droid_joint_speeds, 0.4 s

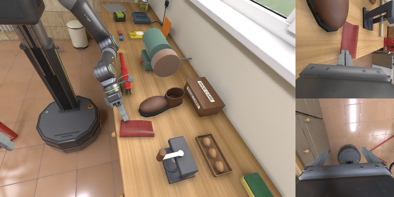R joints 57 -20 59 -6 -113 26, 598 47 1012, 0 0 -100, 0 -100 0, 110. L joints -4 30 110 5 -65 100, 500 442 904, 65 30 -70, 75 -14 64, 1. Torso joints 803. Camera 824 392 1436, -59 25 -77, 25 96 12

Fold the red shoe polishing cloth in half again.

[0.00, 0.00, 0.00, 0.00, 0.00, 0.00, 0.00, 0.01, 0.00, -0.01, 0.00, 0.01, 0.00, 1.00, 0.000]
